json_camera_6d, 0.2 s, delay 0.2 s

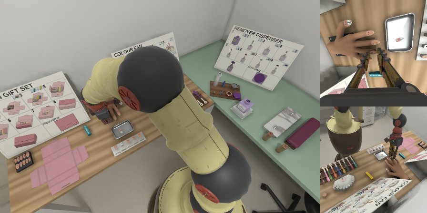R -292 65 849, -11 39 91, 43 85 -31, 25. Camera 1590, 0 -58 -81
{"arm": {"position": [-0.292, 0.065, 0.849], "rotation": [0.898, -0.353, 0.261, 0.425, 0.850, -0.312], "gripper": 0.025}}

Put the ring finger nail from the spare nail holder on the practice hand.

{"arm": {"position": [-0.291, 0.069, 0.854], "rotation": [0.898, -0.354, 0.261, 0.425, 0.850, -0.311], "gripper": 0.017}}
